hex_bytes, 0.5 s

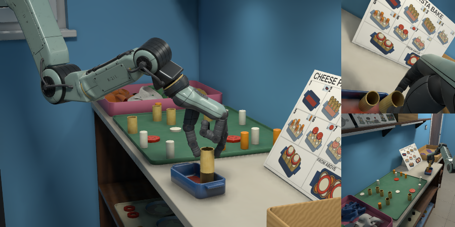R 80 388 1265, 0 100 -1, 100 0 -6, 15, tips 20 32 149, 20 79 150, 8 54 75, -14 52 67. Base. Camera 501, 0 23 97, 100 2 0

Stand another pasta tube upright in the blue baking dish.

800805885800800800FF0800800800800800800800800800800800800800800800
